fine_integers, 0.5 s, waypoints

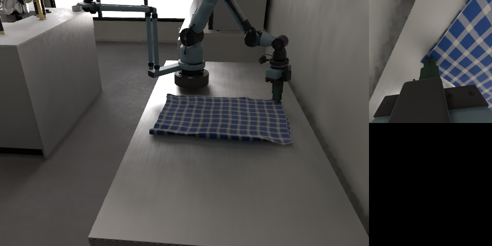R 384 112 26, 7 6 -100, 1 -100 -6, 2. Camera 1011 -885 540, -67 56 -49, 64 77 0
38400,11163,2611,-30811,-185,-1011,184

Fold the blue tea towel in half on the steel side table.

38519,11263,2314,-30744,-47,-1101,2584
